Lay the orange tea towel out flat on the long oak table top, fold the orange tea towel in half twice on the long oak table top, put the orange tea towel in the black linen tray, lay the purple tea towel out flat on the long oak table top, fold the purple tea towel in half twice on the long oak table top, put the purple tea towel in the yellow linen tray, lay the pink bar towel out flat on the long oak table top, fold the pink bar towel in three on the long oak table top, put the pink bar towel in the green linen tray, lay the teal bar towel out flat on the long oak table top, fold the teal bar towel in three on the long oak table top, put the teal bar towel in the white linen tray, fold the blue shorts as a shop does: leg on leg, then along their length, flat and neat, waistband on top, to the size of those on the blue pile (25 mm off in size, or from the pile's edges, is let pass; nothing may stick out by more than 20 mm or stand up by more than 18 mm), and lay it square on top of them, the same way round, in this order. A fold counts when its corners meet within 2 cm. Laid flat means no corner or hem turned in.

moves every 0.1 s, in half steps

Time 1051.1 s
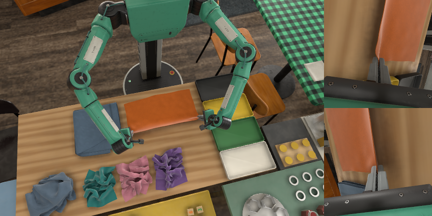C566 R467818346515581557520554418002e411730384 L569818371461580545481445581002e617731425

R504506480 L506510480
R506506482 L504510482
R506508480 L506508480
R506508480 L506508480
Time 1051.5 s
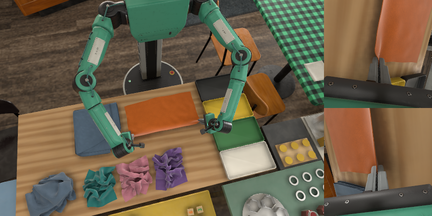C566 R468820341515581557520554418002e417733383 L570820366461580545481445581002e613734423

R503504490 L503504490
hold
R500498502
hold
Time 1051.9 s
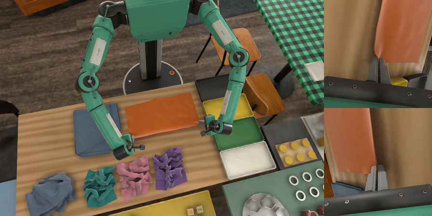C566 R468821340515581557520554418002e419734382 L571821364461580545481445581002e611735422

hold
hold
R500498502500500500514 L500500502500500500514
R500496504500500500512 L500500502498500500512
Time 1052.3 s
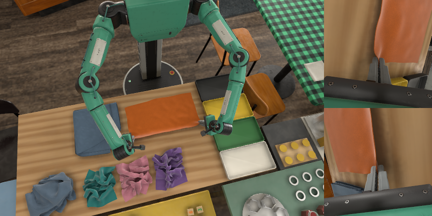C566 R468821340515581557520554418014e419734382 L571821364461580545481445581004e611735422

hold
hold
R500498502 L500496504500500500500
hold
hold
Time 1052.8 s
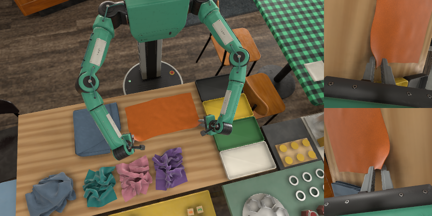C566 R468821340515581557520554418014e419734382 L571821364461580545481445582014e611735422

hold
R502498496 L503498494
R505496488 L503498486
R506496482 L504498484
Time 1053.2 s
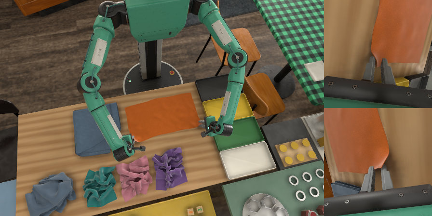C566 R469821338515581557520554418014e421735382 L571821362461580545481445582014e609736421

R504496482 L506496484
R504496484 L504496484
R504494484 L504496484
R506486478498500500500 L506488478498500500500
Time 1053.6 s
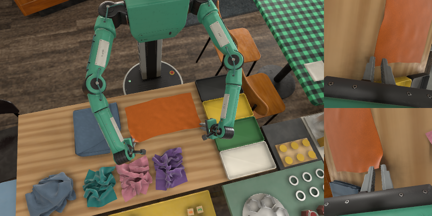C566 R470820333515581557520554418014e427737381 L572821358461580545481445582014e604738419

R507480473494500499500 L507480473494500497500
R509476471492500499500 L507476469492500497500
R509476475492500499500 L507478473492500497500
R505484486 L505488486
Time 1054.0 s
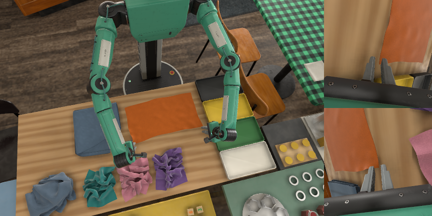C566 R472816327516583553520550416014e432737381 L574816351462583541480450584014e599738417

L500494498
L500498504
hold
hold
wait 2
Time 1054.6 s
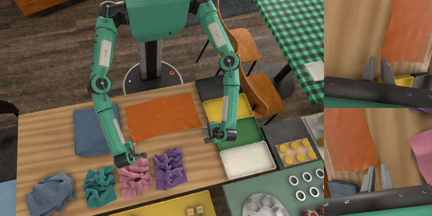C566 R472816326516583553520550416014e433737380 L574816350462583541480450584014e598738416

R499496506 L499498506
hold
L501496506
hold
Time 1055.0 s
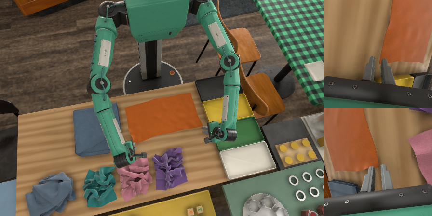C566 R471816327516583553520550416014e433736380 L574816351462583541480450584014e599738416

hold
R501482514490500499536 L493482513490500499536
R501466526480500496500e417438504 L486468525480500496500e574436523
R500454536475500493500e407428509 L483454532475500493500
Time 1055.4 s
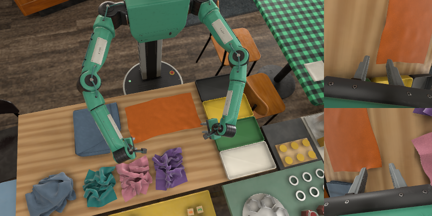C566 R472811330517588545521541411050e423729381 L572813354464587533479458588048e608730420

R504452541473500493500 L479448534473500493500
R506450539471500493500 L479446530471500493500
R506446539471500491500 L479446530470500495500
R505454535477500492500 L483456526474500495500
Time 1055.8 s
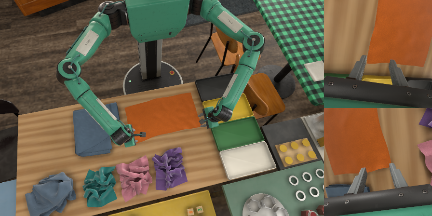C566 R473801338522594525523520405050e403715386 L567802360469594514477479595050e622714428

R502472520486500495500 L490474515
hold
L500500500
hold
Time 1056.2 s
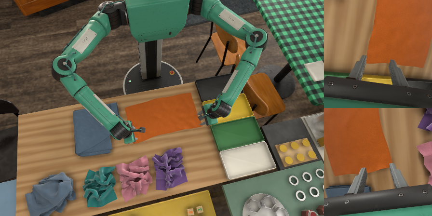C566 R473800339523595522523517404050e399712389 L567800361469595511477482596050e625711431

hold
hold
hold
hold
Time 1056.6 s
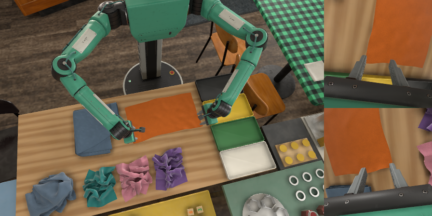C566 R473799339523595522523517404050e398712389 L566800361469595511477482596050e625710431

R517498496498486500500 L482498522498486498500e502482504
R533498491496472500500 L461498544496472498500e507466511
R539498490496466500500 L454498556496466498500
R537500492496464498500 L454500556496464498500
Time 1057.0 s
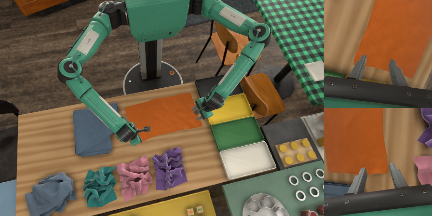C566 R479799337519595524542514410050e405713386 L559800370470595502458485590050e626704433

R537498490494464497500 L454502554496464496500e501478506
R537498488494466497500 L453500554496466496500e505496507
R537498488496466498500 L451500553496466498500e500498502
R537500490496466500500 L453500554498464498500e494498495
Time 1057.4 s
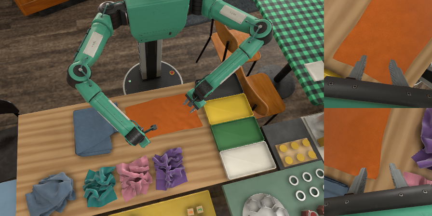C566 R487800334514595526564511424050e415716382 L549801381473596492437489576050e627700434

R535500489494466499500 L453500554498464498500e489496491
R535500487494464497500 L453498554496464496500e481492486
R535502489496464498500 L454500554496466496500e483506486
R535502491494466497500 L455500550496464498500e484514482
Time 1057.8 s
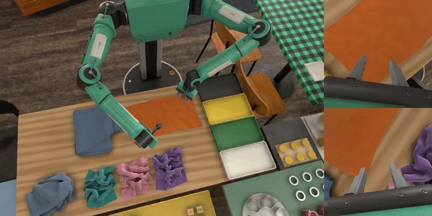C566 R495800331509596526582508443050e426718380 L539801392479596483419492558050e624699432

R533510507496466498500 L454510538498464498500
R532518525498464498500 L452516521500464498500
R531528535498464498500 L452524515500462496500
R534526538498464496500 L452524513500462496500
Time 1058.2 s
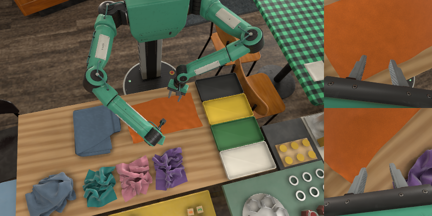C566 R502805336504597526594505467050e432720379 L529805396487597478406495533050e616703425

R536522538498464496500 L452524515500464498500
R534522538500464498500e534512499 L454524516498464498500e441530464
R534522538500464498500e536512500 L456524516498464496500
R534522538500464496500e536514500 L454524516500464496500
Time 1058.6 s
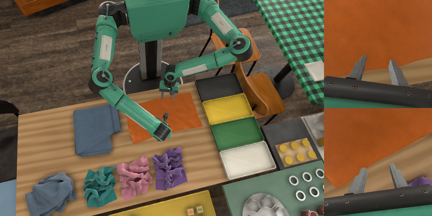C566 R510810343499597526600503493050e438723379 L519810399495597475400497507050e603709417

R535522534498464496500e536518500 L454522516500464496500
R535522532498464498500 L454522516498464496500
R535524536498464498500 L454524518498464498500
R535520534500466498500 L456520516498466498500
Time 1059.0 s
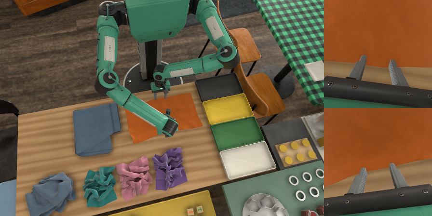C566 R517815350494597525598501520050e445725379 L509815402504597475402499480050e589717412

R522512522500478498500 L471512511500478498500
R507502509
hold
hold
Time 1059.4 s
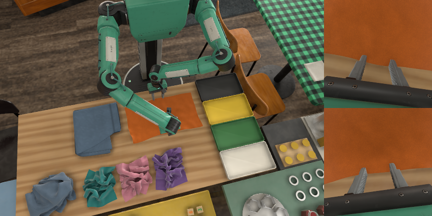C566 R519817352493597524596500526050e447727379 L506816403507597476404500474050e584720411

hold
hold
L502500500
R500498500 L502502498
hold
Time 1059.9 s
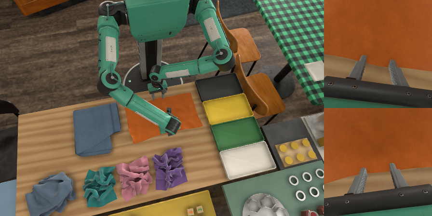C566 R519817351493597524596500526050e447727379 L507817402507597476403500474050e585720411

hold
R500498502
hold
R500502502 L500502502
R502510502 L500512502
R504520502 L500522502
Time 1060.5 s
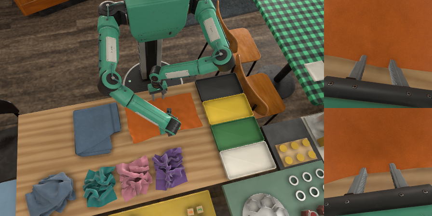C566 R519818351493597524596500526050e448728379 L507819402507597475403500474050e584721411

R504524502 L500524502
R502524502 L500522504
R500522502 L500522502e494512499
R500520504 L500520502
